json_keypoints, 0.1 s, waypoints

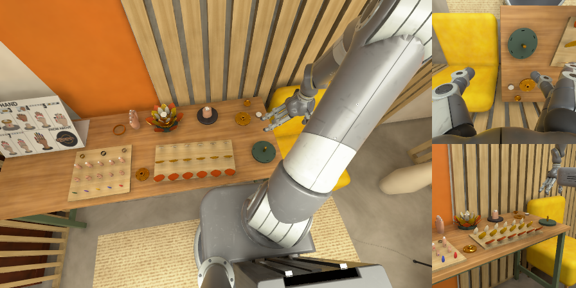R 475 -247 236, 0 0 -100, 0 100 0, 120, tips 0 -75 176, 30 121 161, 0 68 178, -30 121 161. Base. Head -6 62. Camera 4 149 989, 47 -5 -88, -11 -99 0
{"arm": {"points": [475.1, -247.4, 356.4, 474.8, -317.4, 236.4, 474.9, -177.5, 236.3], "thumb": [0.0, -75.0, 175.9], "index": [30.3, 120.7, 160.5], "middle": [0.0, 68.2, 177.8], "ring": [-30.3, 120.7, 160.6]}, "base": [0.0, 0.0, 0.000], "head": [-0.111, 1.083]}

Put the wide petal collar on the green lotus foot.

{"arm": {"points": [517.1, -214.4, 333.4, 517.1, -269.9, 213.4, 517.2, -158.7, 213.4], "thumb": [0.0, -63.1, 176.0], "index": [30.3, 124.6, 156.7], "middle": [0.0, 49.0, 177.9], "ring": [-30.3, 124.6, 156.7]}}
